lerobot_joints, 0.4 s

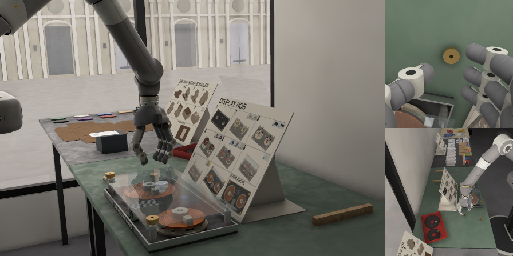R joints -19 46 -10 105 6 35 -14, 581 101 924, -1 0 -100, 100 7 -1, 37, tips 0 -31 175, 30 28 178, 0 29 178, -30 29 178. Torso joints 897. Base. Camera -5 -1200 1292, 49 85 -19, 86 -50 -4
{"j1.pos": -19.0, "j2.pos": 46.2, "j3.pos": -10.1, "j4.pos": 104.9, "j5.pos": 5.7, "j6.pos": 35.4, "j7.pos": -14.0, "grip.pos": 24, "thumb_x.pos": 0.0, "thumb_y.pos": -31.1, "thumb_z.pos": 175.4, "index_x.pos": 30.3, "index_y.pos": 28.4, "index_z.pos": 178.1, "middle_x.pos": 0.0, "middle_y.pos": 28.7, "middle_z.pos": 178.0, "ring_x.pos": -30.3, "ring_y.pos": 28.5, "ring_z.pos": 178.0, "t1.pos": 896.6, "forward.pos": 0.0, "left.pos": 0.0, "turn_left.pos": 0.0}

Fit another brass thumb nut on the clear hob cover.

{"j1.pos": -18.5, "j2.pos": 47.3, "j3.pos": -9.2, "j4.pos": 104.5, "j5.pos": 5.3, "j6.pos": 34.0, "j7.pos": -15.7, "grip.pos": 24, "thumb_x.pos": 0.0, "thumb_y.pos": -31.1, "thumb_z.pos": 175.5, "index_x.pos": 30.3, "index_y.pos": 27.6, "index_z.pos": 178.1, "middle_x.pos": 0.0, "middle_y.pos": 28.8, "middle_z.pos": 177.9, "ring_x.pos": -30.3, "ring_y.pos": 27.7, "ring_z.pos": 178.0, "t1.pos": 896.5, "forward.pos": 0.0, "left.pos": 0.0, "turn_left.pos": 0.0}
